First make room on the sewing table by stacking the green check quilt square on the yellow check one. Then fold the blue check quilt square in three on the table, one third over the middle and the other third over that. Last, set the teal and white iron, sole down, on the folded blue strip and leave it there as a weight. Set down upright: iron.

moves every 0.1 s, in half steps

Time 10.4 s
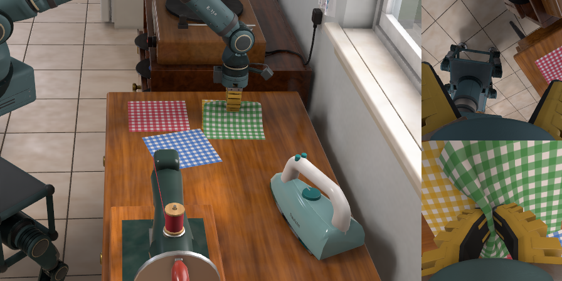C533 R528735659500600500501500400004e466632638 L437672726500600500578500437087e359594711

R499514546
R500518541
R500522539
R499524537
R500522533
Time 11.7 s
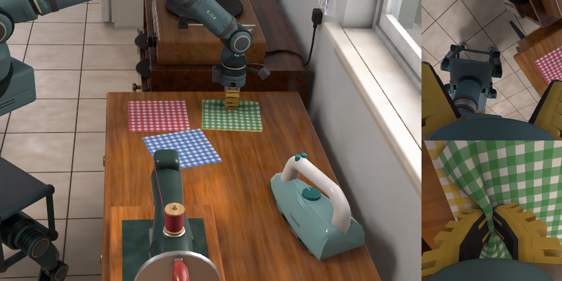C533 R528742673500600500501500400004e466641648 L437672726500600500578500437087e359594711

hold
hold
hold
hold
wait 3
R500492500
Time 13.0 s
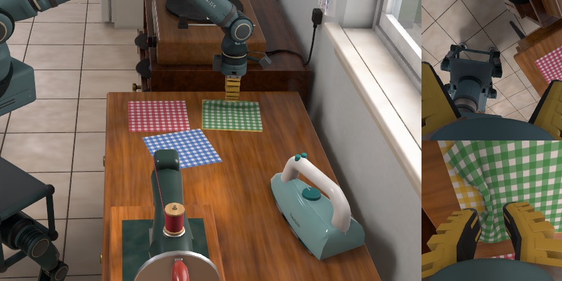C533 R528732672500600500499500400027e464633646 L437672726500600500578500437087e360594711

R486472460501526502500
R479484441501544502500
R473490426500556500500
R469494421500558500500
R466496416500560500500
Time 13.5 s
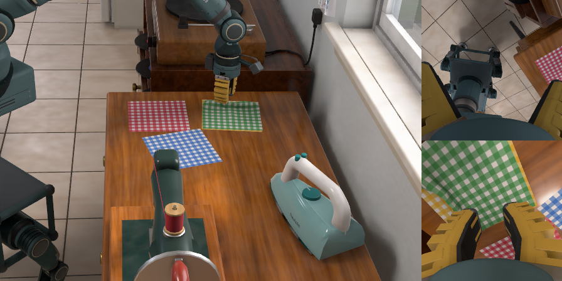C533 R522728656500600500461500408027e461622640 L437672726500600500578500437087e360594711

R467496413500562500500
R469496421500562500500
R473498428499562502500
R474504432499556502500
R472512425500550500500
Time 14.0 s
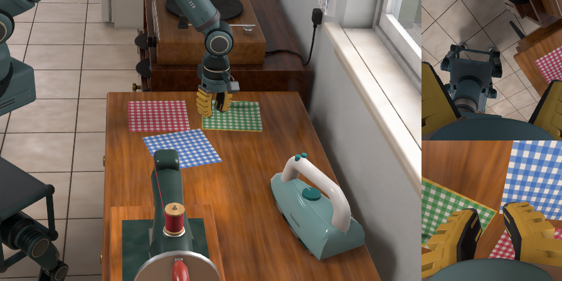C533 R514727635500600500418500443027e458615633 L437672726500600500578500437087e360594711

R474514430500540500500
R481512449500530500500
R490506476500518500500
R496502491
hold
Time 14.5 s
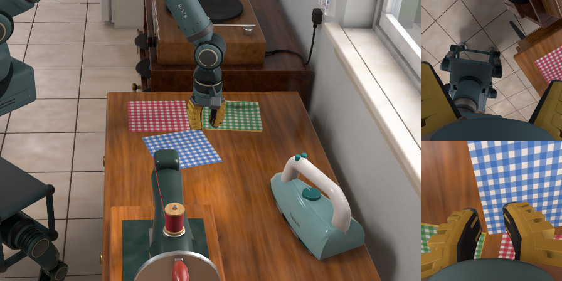C533 R510730624500600500407500464027e458614629 L437672726500600500578500437087e360594711

hold
hold
hold
R501516502
R501532502
R500548500
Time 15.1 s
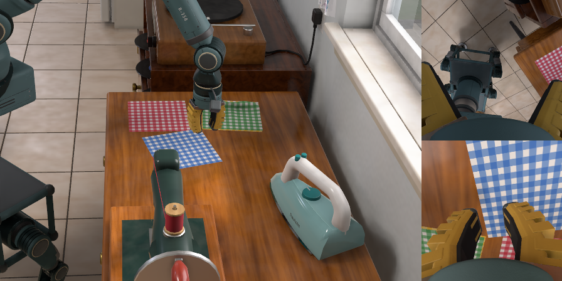C533 R510733624500600500407500464027e460616629 L437672726500600500578500437087e359594711

R500554500
R498546501
R501532502
R501524502
R500522500
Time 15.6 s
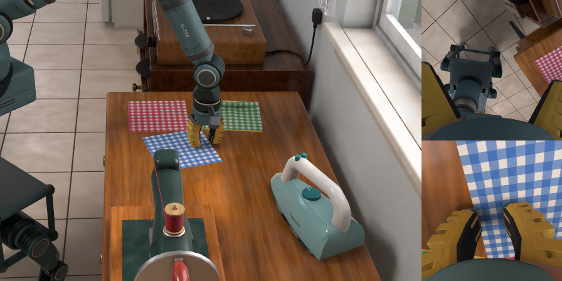C533 R510743625500600500407500464027e464624630 L437672726500600500578500437087e359594711

hold
R500510500500500500496
hold
hold
hold
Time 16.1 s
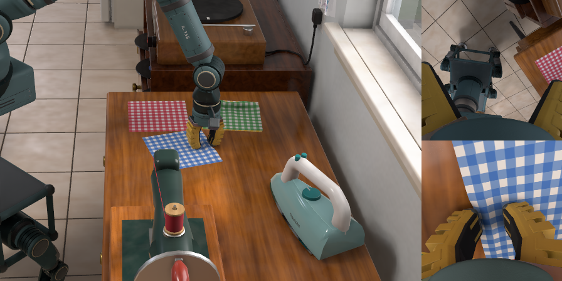C533 R510744624500600500407500464026e464625630 L437672726500600500578500437087e360594711

hold
hold
hold
R501510502500500500490
R501510502500500500490
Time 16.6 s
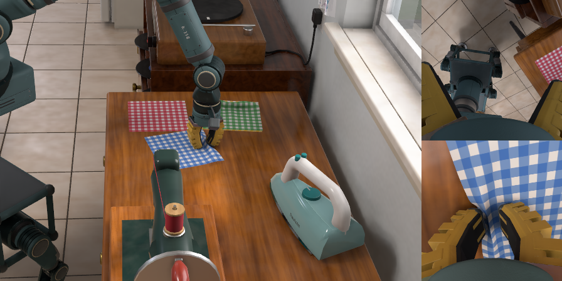C533 R510744625500600500407499464018e464625630 L437672726500600500578500437087e360594711

R500510500500500500491
R500510500500500500491
R498508499500500500494
R498508499500500500494
hold
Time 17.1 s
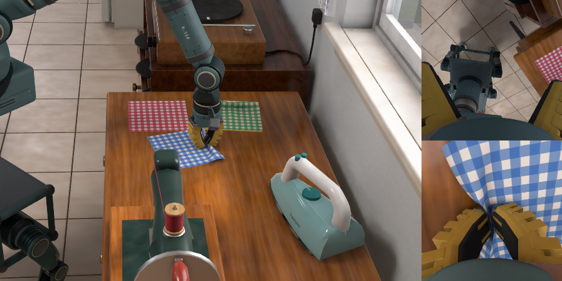C533 R510744625500600500407500464004e464625630 L437672726500600500578500437087e360594711

hold
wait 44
R498496499502500493500
R495484497506500484500
R493474498510500475500
R491472496511500470495
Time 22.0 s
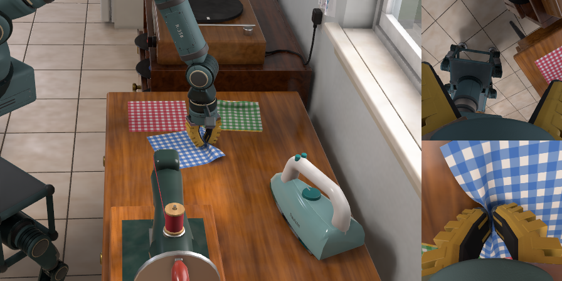C533 R509742624510599504407511464005e462620625 L437672726500600500578500437087e360594711

R489478497513500470500
R493490498508500482500
hold
hold
R502500501499500504519
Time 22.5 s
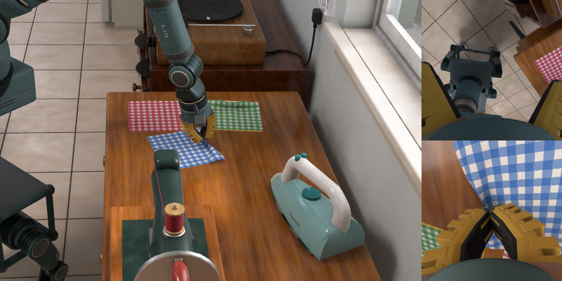C533 R508739624524597509410526465000e459615615 L437672726500600500578500437087e360594711

R502498499498500507500
R505496503493500514500
R509492504491500521500
R512490505490500525500
R509492502492500525500
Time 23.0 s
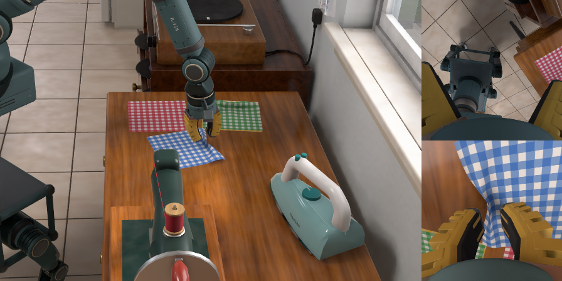C533 R509737624510599504407510464021e460617626 L437672726500600500578500437087e359594711

R507494502492500518500
R504496501494500510500
R502500501497500505500
hold
hold
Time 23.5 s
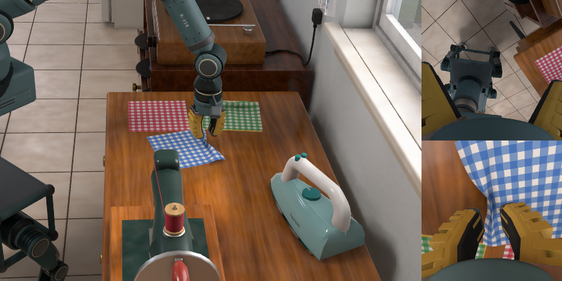C533 R510736625500600500407500464021e461619631 L437672726500600500578500437087e359594711

hold
R500512500
R500526500
R500532500
R498530501
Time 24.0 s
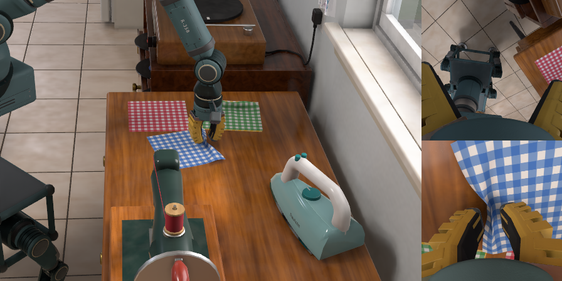C533 R511741625500600500407500464021e463622631 L437672726500600500578500437087e359594711

R498524501
R500522500
R502514499
hold
hold
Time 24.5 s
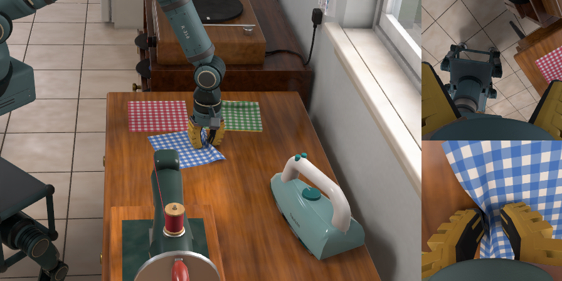C533 R510744625500600500407500464020e464625631 L437672726500600500578500437087e359594711

hold
R500508500500500500478
hold
hold
hold
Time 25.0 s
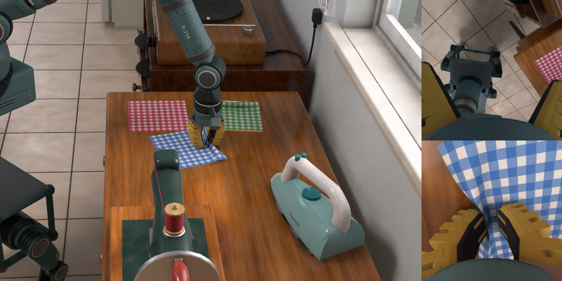C533 R510744625500600500407500464005e464625631 L437672726500600500578500437087e360594711

hold
hold
hold
hold
hold
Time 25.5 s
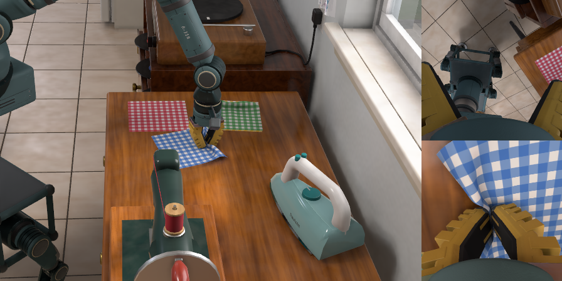C533 R510744625500600500407500464000e464625631 L437672726500600500578500437087e360594711

hold
hold
R498494499503500489500
R495484497509500477500
R491478496513500470500
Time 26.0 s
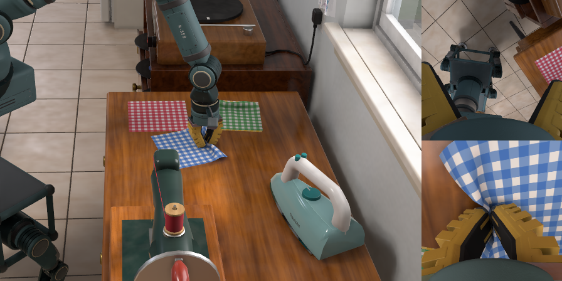C533 R510743625508600503407508464000e463622627 L438672726500600500578500437087e360594711

R488478495514500465500
R488484495513500464500
R490490494513500464500
R490492494513500464500
R489492497515500463500e480522383
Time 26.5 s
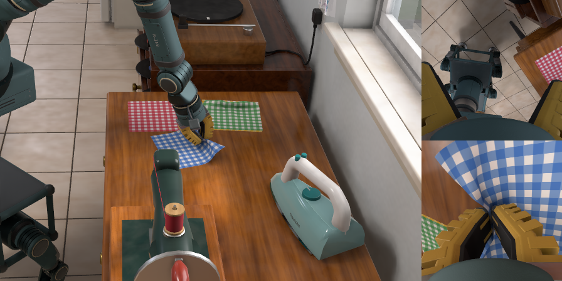C533 R507739623539591514415541467000e458617600 L437672726500600500578500437087e360594711

R489492497515500463500e480530398
R489496497515500463500
R488500495515500463500
R486502495515498463500
R484506494512498466500
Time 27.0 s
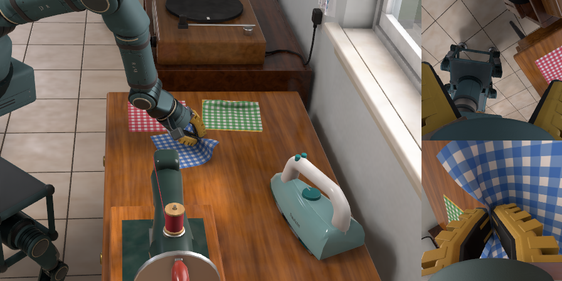C533 R504738622566571525434571474000e454627577 L437672726500600500578500437087e359594711

R484506496511500472500
R491506498506500484500
hold
hold
R500500500502500499500
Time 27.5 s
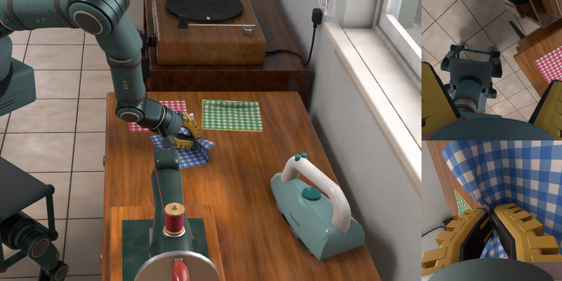C533 R502739621574560528444580478000e453634571 L437672726500600500578500437087e359594711

hold
R500500500500500500500
hold
hold
hold
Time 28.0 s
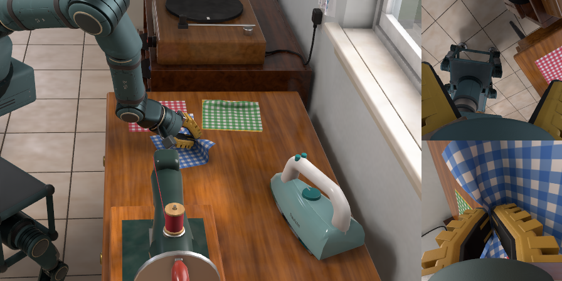C533 R502739621575560529444580478000e453634571 L437672726500600500578500437087e359594711

hold
hold
hold
hold
hold
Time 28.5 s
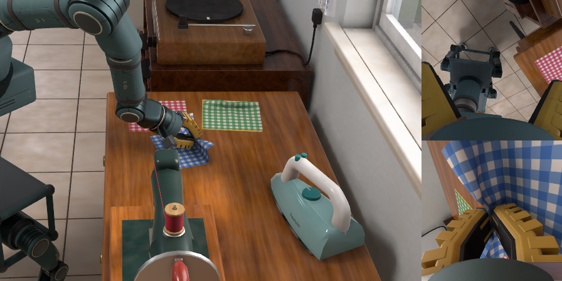C533 R502739621575560529444580478000e453634571 L437672726500600500578500437087e359594711

hold
hold
hold
hold
hold
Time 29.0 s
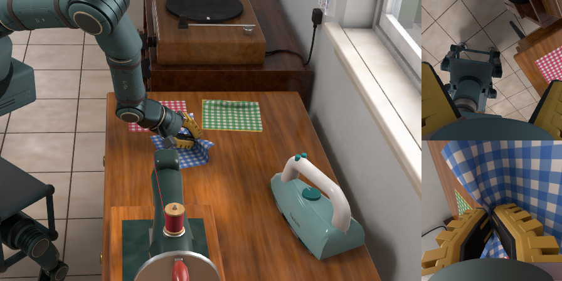C533 R502739621575560529444580478000e453634571 L437672726500600500578500437087e359594711

hold
hold
hold
hold
hold
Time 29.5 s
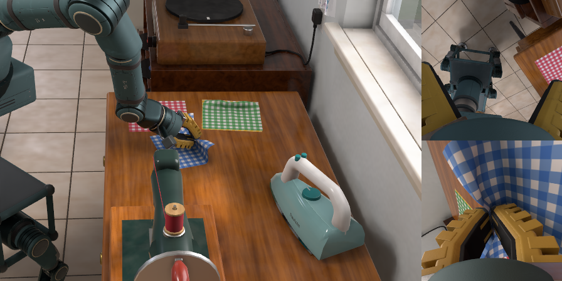C533 R502739621575560529444580478000e453634571 L437672726500600500578500437087e359594711

hold
hold
hold
hold
hold
hold
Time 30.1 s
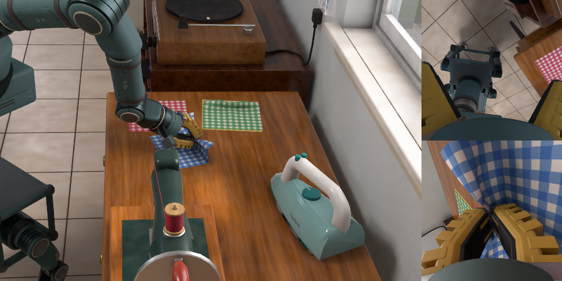C533 R502739621575560529444580478000e453634571 L437672726500600500578500437087e359594711

hold
hold
hold
hold
hold
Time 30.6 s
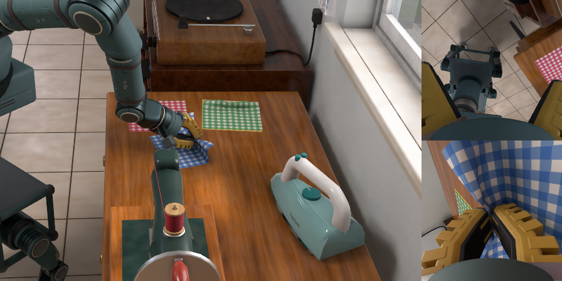C533 R502739621575560529444580478000e453634571 L437672726500600500578500437087e359594711

hold
hold
hold
hold
hold
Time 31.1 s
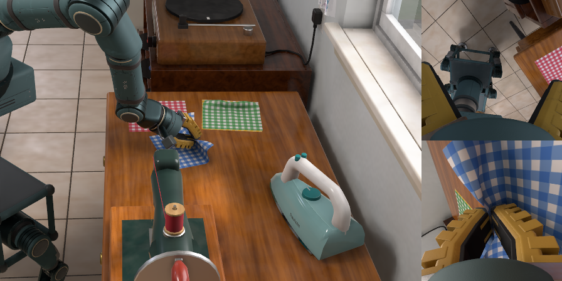C533 R502739621575560529444580478000e453634571 L437672726500600500578500437087e359594711

hold
R493500498
R486498495
hold
hold
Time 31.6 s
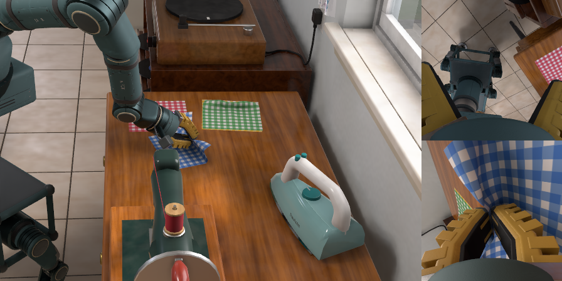C533 R500738621575560529444580478000e453634570 L437672726500600500578500437087e359594711

hold
hold
hold
hold
R500500500500500500512
hold
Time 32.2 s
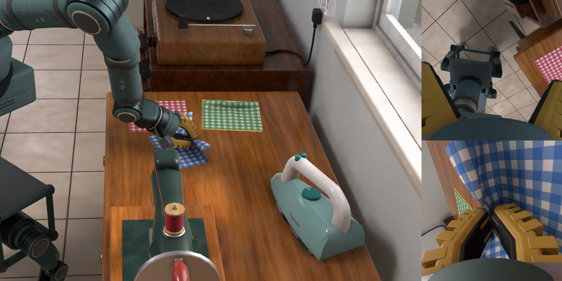C533 R500739621575560529444580478000e453634570 L437672726500600500578500437087e359594711

hold
hold
hold
hold
hold
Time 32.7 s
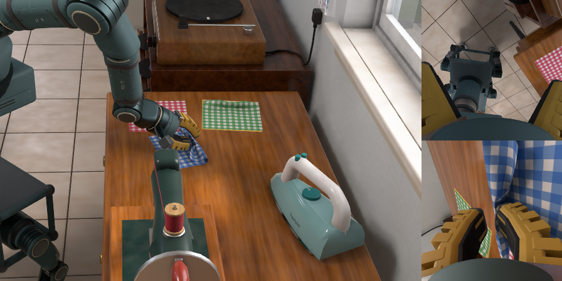C533 R500739621575560529444580478014e453634570 L437672726500600500578500437087e359594711

hold
hold
hold
R500500500499500502500
R498502499498500507500
